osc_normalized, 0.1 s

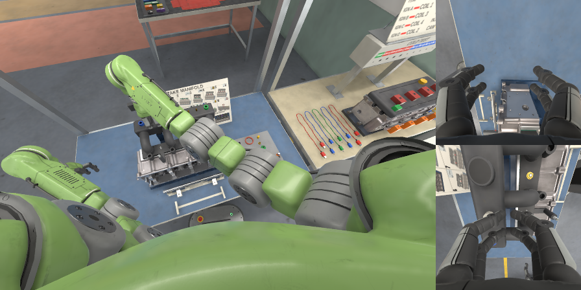R 530 216 350, 0 0 -100, -98 -18 0, 6, tips 18 -11 147, 18 11 147, -18 11 147, -18 -11 146. L 335 520 236, 0 -1 -100, 98 18 0, 84, tips 18 50 146, 18 -50 147, -18 -50 147, -18 50 147. Base. Camera 101 4 916, 44 -7 -89, -14 -99 1

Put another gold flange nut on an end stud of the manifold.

[-0.006, -0.009, 0.003, 0.000, 0.000, 0.000, 0.90, 0.000, 0.000, 0.000, 0.000, 0.000, 0.000, 0.000, 0.000, 0.000, 0.000, 0.000, 0.000, -0.003, -0.006, 0.004, 0.000, 0.000, 0.000, -0.34, 0.000, 0.000, 0.000, 0.000, 0.000, 0.000, 0.000, 0.000, 0.000, 0.000, 0.000, 0.000, -0.003, -0.006, -0.001]
